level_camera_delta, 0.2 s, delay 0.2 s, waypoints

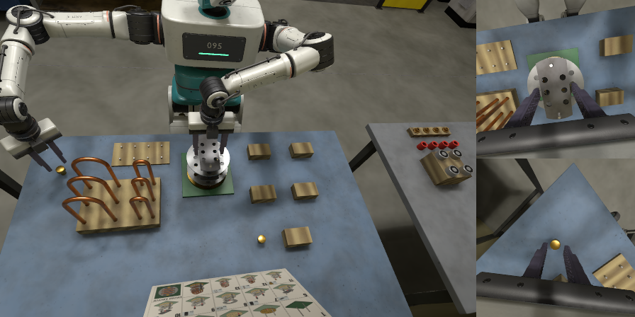R -500 803 437, -1 100 0, 67 0 74, 37. L 6 706 475, 0 100 0, 99 0 14, 73. Base. Camera 872, 12 84 53, 99 -15 0

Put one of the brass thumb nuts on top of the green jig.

L520476448500500501500 B500500500
